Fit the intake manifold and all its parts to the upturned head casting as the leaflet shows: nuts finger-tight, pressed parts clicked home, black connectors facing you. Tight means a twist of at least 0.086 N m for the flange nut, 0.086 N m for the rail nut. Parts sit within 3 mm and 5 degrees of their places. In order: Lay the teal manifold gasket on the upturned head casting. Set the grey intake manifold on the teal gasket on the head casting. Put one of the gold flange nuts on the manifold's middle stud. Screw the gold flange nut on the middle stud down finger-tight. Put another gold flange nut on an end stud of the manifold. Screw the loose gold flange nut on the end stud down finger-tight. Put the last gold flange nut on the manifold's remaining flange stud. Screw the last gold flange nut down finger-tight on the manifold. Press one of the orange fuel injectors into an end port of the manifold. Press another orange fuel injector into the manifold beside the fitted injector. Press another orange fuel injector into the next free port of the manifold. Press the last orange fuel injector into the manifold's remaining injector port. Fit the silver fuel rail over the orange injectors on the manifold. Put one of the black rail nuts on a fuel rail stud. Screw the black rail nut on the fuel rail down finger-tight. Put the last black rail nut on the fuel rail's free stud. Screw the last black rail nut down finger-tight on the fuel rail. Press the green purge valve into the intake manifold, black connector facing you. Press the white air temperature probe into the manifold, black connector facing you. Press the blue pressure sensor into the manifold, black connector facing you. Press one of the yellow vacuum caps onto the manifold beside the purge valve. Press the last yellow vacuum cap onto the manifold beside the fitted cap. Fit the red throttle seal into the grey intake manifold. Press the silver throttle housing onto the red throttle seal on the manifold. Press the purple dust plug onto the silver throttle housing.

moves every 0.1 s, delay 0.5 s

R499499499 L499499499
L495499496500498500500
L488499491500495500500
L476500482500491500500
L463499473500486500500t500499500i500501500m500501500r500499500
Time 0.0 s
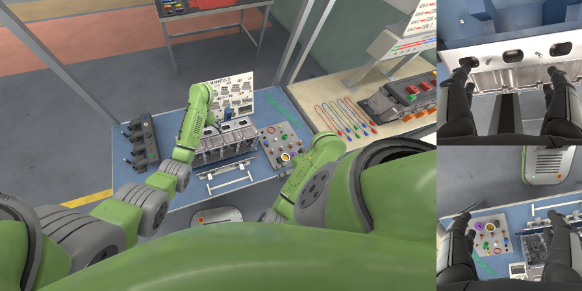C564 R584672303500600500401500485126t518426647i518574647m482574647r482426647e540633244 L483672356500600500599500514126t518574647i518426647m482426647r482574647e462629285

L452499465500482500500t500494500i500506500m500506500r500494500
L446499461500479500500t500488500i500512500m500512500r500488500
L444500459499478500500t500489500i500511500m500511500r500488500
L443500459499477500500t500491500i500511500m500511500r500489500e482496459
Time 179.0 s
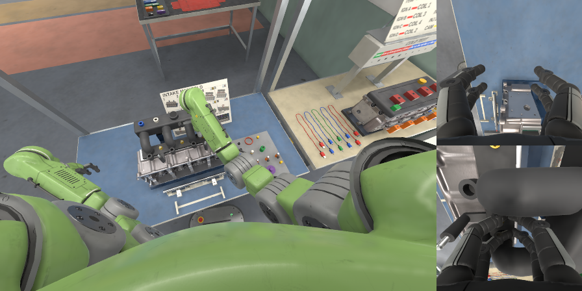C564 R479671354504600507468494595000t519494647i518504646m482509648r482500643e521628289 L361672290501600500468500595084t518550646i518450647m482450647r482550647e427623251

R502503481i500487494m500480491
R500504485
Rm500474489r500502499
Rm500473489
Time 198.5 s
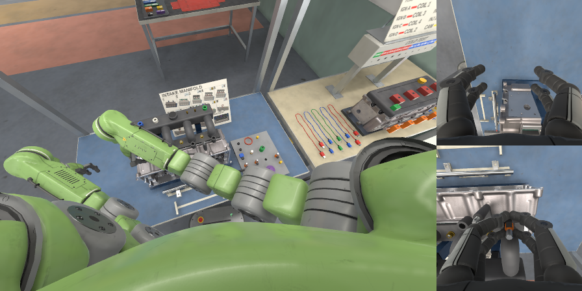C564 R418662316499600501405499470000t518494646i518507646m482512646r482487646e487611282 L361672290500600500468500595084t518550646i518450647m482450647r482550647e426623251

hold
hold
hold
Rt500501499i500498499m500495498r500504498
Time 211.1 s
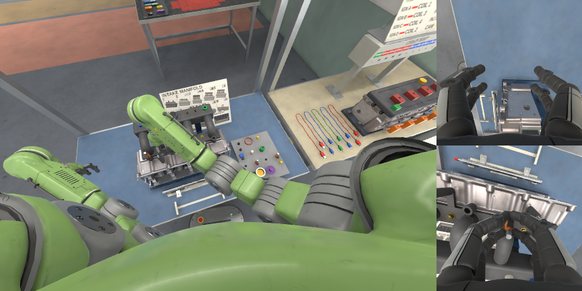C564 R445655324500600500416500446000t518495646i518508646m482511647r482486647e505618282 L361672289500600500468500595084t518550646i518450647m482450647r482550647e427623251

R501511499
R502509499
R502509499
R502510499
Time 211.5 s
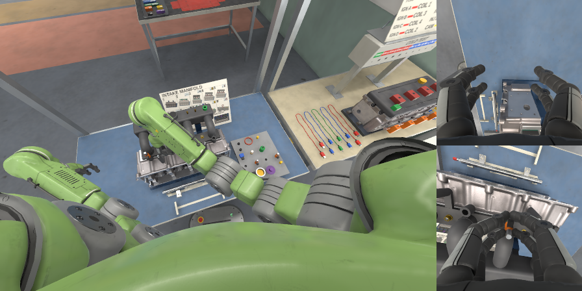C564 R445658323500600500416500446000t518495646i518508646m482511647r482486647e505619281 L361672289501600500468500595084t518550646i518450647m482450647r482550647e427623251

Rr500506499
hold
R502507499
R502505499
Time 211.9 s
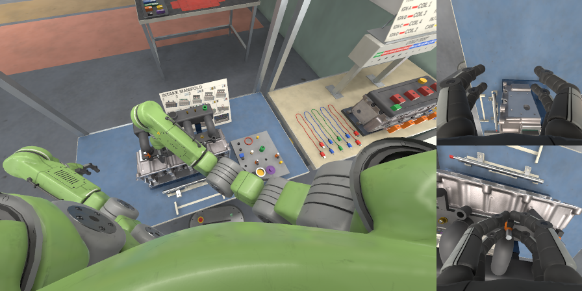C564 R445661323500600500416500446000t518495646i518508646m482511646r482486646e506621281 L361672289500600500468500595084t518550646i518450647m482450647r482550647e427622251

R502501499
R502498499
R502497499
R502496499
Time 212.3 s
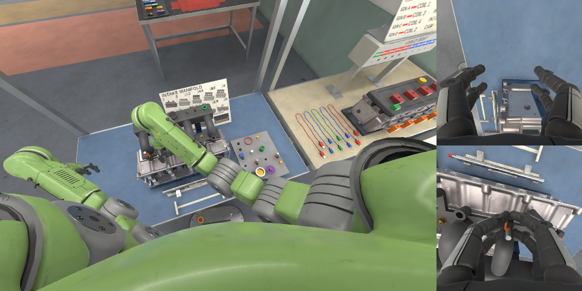C564 R444662324499600501416500446000t518495646i518508646m482510646r482486646e505621281 L361672290500600500468500595084t518550646i518450647m482450647r482550647e426623252

hold
hold
hold
Rt500501499i500498499m500494498r500506498
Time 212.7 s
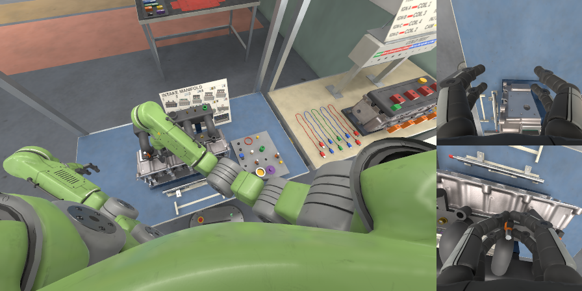C564 R445661324500600500416500446000t518495646i518508646m482511646r482486647e506621281 L361672289501600500468500595084t518550646i518450647m482450647r482550647e426622251

Rt500495500i500503500m500499499r500502499
Rt500489500i500509500m500505499r500497499
Rt500488500i500510500m500506499r500496499
Rm500506500r500496500
Rt500497500r500498500
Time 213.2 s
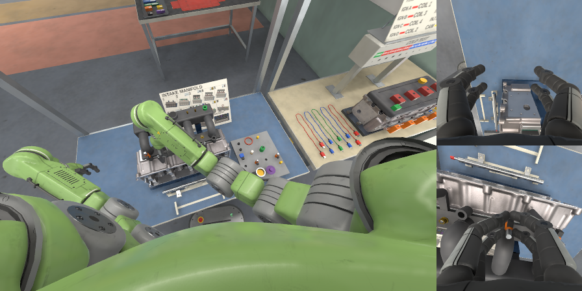C564 R445661323500600500416500446000t518495646i518508646m482511647r482486647e506620281 L361672289500600500468500595084t518550646i518450647m482450647r482550647e427622251

R501496499m500501500
R501491499
R504484500
R509477502
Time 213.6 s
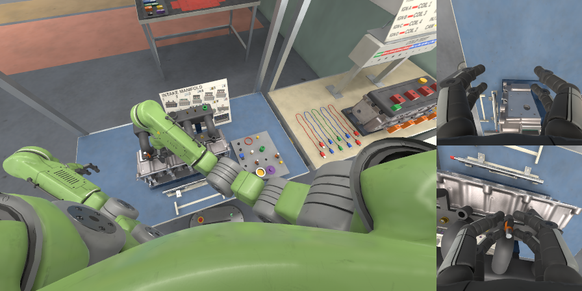C564 R445660323500600500416500446017t518484646i518516646m482516646r482483646e506620281 L361672289500600500468500595084t518550646i518450647m482450647r482550647e427622251

R520476505501501501500
R534482510503502502500
R549491514503503502500
R560498516503504502500
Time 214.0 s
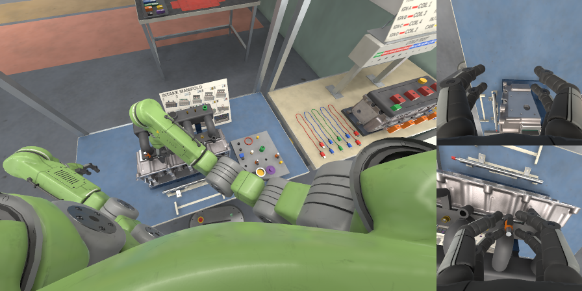C564 R446657323500600500416500446020t518482646i518518646m482518646r482482646e506619281 L361672289501600500468500595084t518550646i518450647m482450647r482550647e427622251

R565503516503505501500
R566506514503504501500
R565510511502504501500
R564516509502504500500
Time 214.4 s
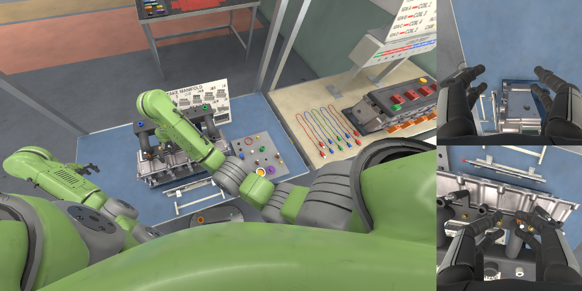C564 R455650327498600503415500447020t518482646i518518646m482518646r482482646e511616280 L361672289501600500468500595084t518550646i518450647m482450647r482550647e427622251

R562523506501504499500
R559531504500504499500
R558536502499504499500
R557538500499504499500
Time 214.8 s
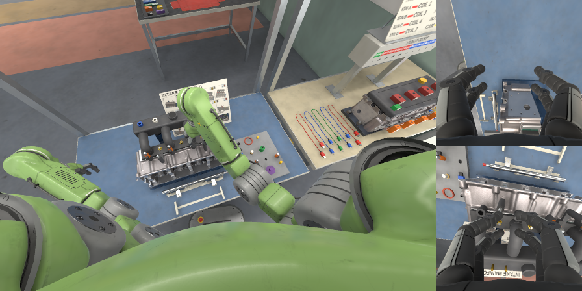C564 R481651333494600507412499452020t518482646i518518646m482518646r482482646e526621276 L361672289501600500468500595084t518550646i518450647m482450647r482550647e426622251

R556539498499504499500
R554540496499504499500
R551543495499503498500
R548547494499503498500
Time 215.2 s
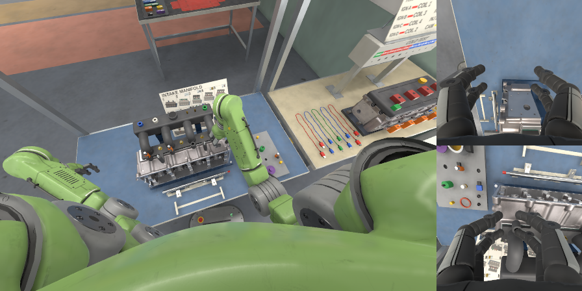C564 R506661336494599508410498457020t518482646i518518646m482518646r482482646e539629268 L361672289501600500468500595084t518550646i518450647m482450647r482550647e426622251

R546550493498503498500
R545551492498503498500
R542550492498503498500
R539547492498503498500
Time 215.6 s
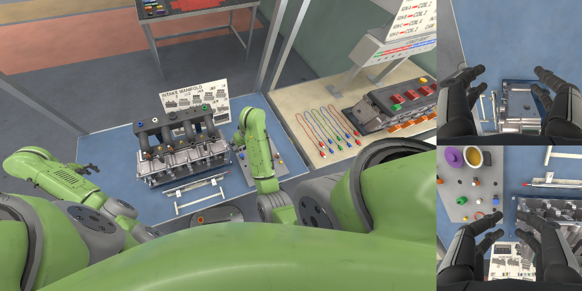C564 R529678336495600506407498462020t518482646i518518646m482518646r482482646e545636260 L361672289501600500468500595084t518550646i518450647m482450647r482550647e426622251

R531537493498502498500
R521525494499501498500
R512514496
R506506498
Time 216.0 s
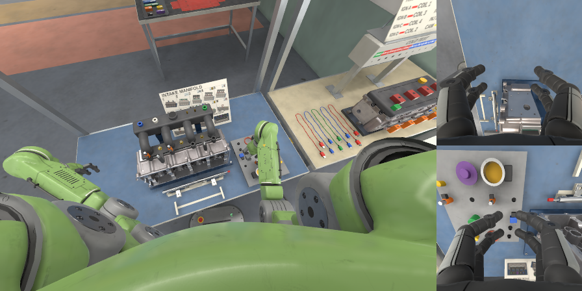C564 R547699333497600503406498466020t518482646i518518646m482518646r482482646e547640255 L361672289501600500468500595084t518550646i518450647m482450647r482550647e426623251

R503502499
hold
hold
hold
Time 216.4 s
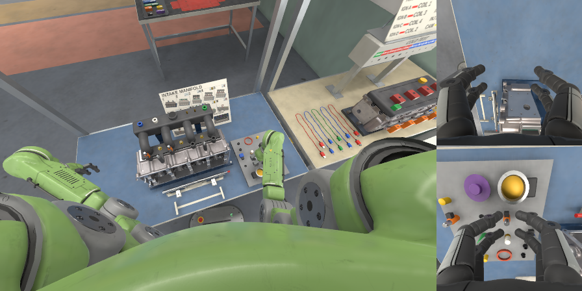C564 R559713330499600500405499468020t518482646i518518646m482518646r482482646e547642255 L360672289500600500468500595084t518550646i518450647m482450647r482550647e426622251

hold
hold
R500500500
hold
hold
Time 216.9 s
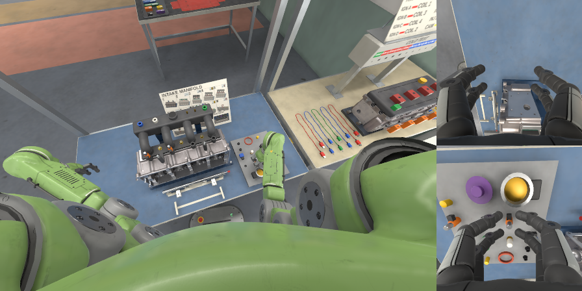C564 R560714330500600500405500468020t518482646i518518646m482518646r482482646e547642254 L360672289500600500468500595084t518550646i518450647m482450647r482550647e426622251

R500499499
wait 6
R500503500
R500507500
R501513499500501499500
R501517499
R500516499500500500500
R500511500
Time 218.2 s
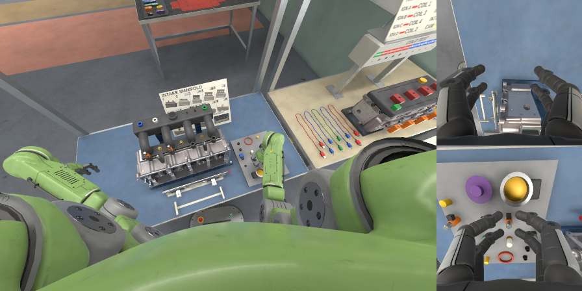C564 R559714330500600500405500468020t518482646i518518646m482518646r482482646e547642254 L360672289500600500468500595084t518550646i518450647m482450647r482550647e426622251

R501506499
hold
hold
Rt500502500i500498500m500498500r500502500
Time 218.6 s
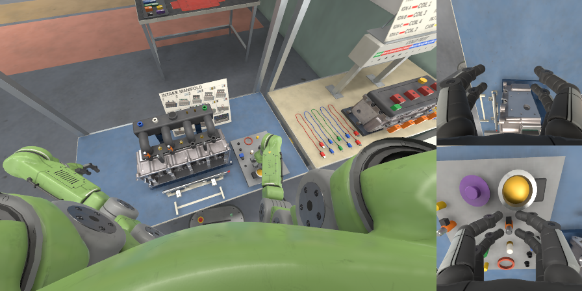C564 R559720330500600500405500469020t518482646i518518646m482518646r482482646e547643255 L360672289500600500468500595084t518550646i518450647m482450647r482550647e426622251

Rt500504500i500496500m500496500r500504500
Rt500504500r500504500
Rt500504500i500496500m500496500r500505500
Rt500504500i500496500m500496500r500505500
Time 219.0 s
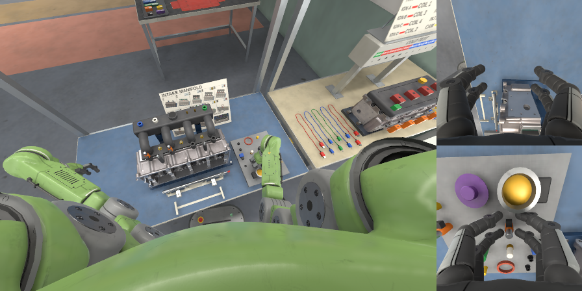C564 R560722330500600500405500469020t518482646i518518646m482518646r482482646e547643256 L360672289500600500468500595084t518550646i518450647m482450647r482550647e426622251

Rt500504500i500496500m500496500r500500501
Rt500504500i500496500m500501500r500499500
Rt500504500i500496500
Rt500504500i500496500
Rt500504501i500496501
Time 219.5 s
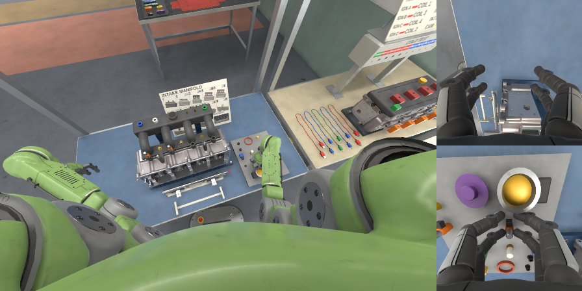C564 R560722330500600500405500469012t518487646i518514646m482514646r482486647e547643256 L361672289500600500468500595084t518550646i518450647m482450647r482550647e426622251

Rt500503500i500496500
Rt500503498i500496498m500495498r500506498
Rt500506497i500491496m500489497r500511497
Rt500504498i500494497m500493498r500508498
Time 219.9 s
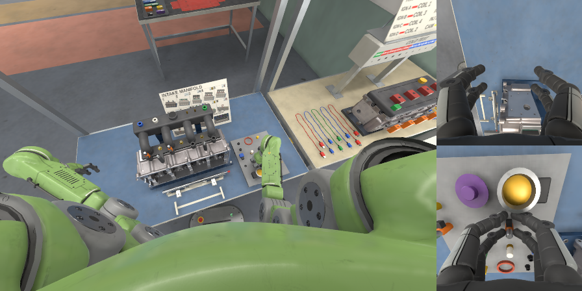C564 R560722330500600500405500469002t518492646i518510646m482514647r482486647e547643256 L361672289500600500468500595084t518550646i518450647m482450647r482550647e426623251

hold
Rr500506498
hold
R500499499
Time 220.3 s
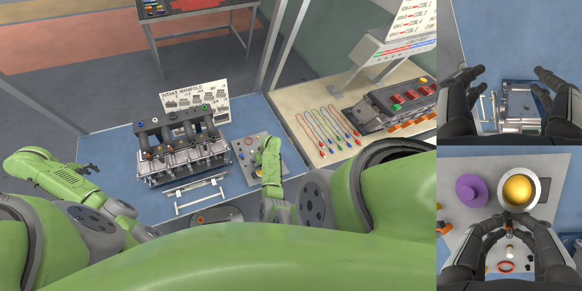C564 R560722330500600500405500469000t518494647i518507647m482514646r482486647e547643256 L360672289500600500468500595084t518550646i518450647m482450647r482550647e426622251

R500494499t500503499i500495498
R500488500
R498477500
R493467500
R484459499t500503498i500496498
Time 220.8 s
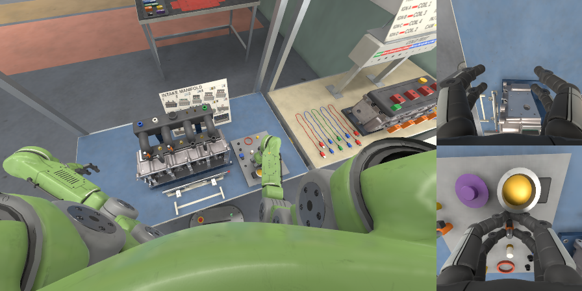C564 R560722330500600500405500469000t518495646i518507647m482513646r482488647e547643256 L361672289500600500468500595084t518550646i518450647m482450647r482550647e426622251

R476454500
R467451500
R461449501
R459449500t500502499
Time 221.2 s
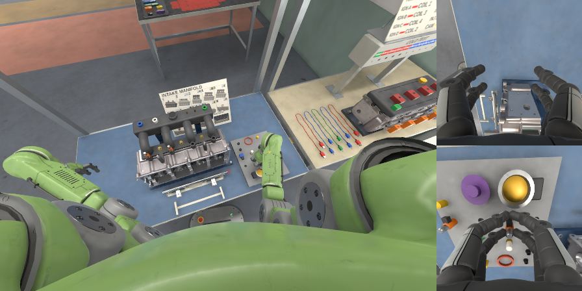C564 R559715330500600500405500469000t518494647i518507647m482513646r482488647e547643255 L360672289500600500468500595084t518550646i518450647m482450647r482550647e426622251

R458449501
R457449500
R456450500
R454453500
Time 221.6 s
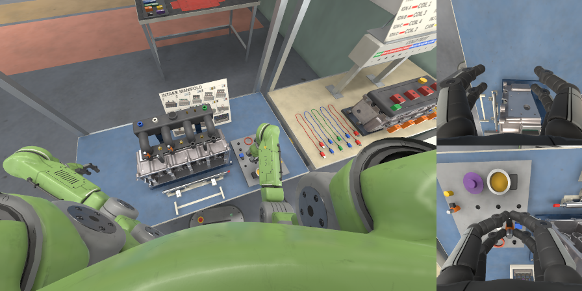C564 R547696331501600501405501469000t518494646i518507646m482513646r482488647e547641253 L360672289500600500468500595084t518550646i518450647m482450647r482550647e426623251

R452455501
R450458501
R448460500
R446463499
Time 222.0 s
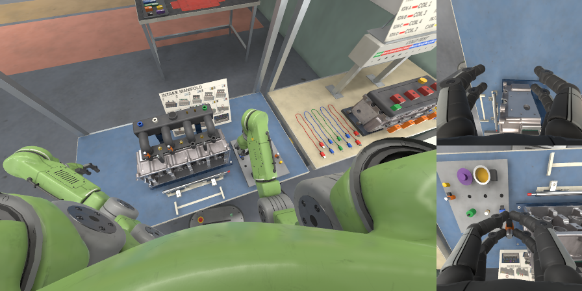C564 R530675331501600501405501469000t518494646i518507646m482513646r482488647e546636257 L361672289500600500468500595084t518550646i518450647m482450647r482550647e426622251

R446468500
R445480500e475474518 Le500501500
R446494500e473486517
R451510500e475498513
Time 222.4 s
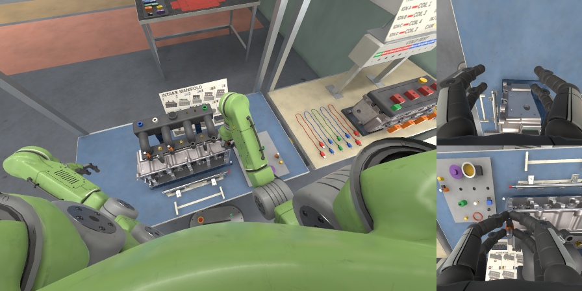C564 R509657331501600500405501469000t518494646i518507646m482513646r482488647e541624265 L361672289500600500468500595084t518550646i518450647m482450647r482550647e426622251

R459521500e479508511 Le500501500
R472520500
R484514500
R494507500
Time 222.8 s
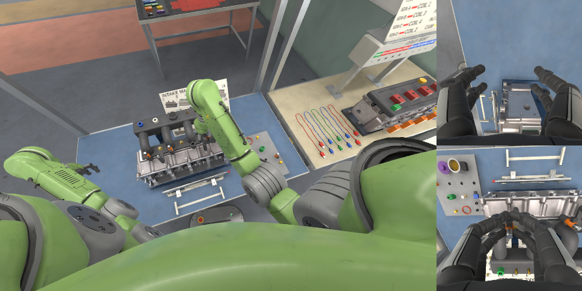C564 R486647331501600500405501469000t518494646i518507646m482513646r482488647e531611273 L361672289500600500467500595084t518550646i518450647m482450647r482550647e426623251

R498503499
R501501499
hold
hold
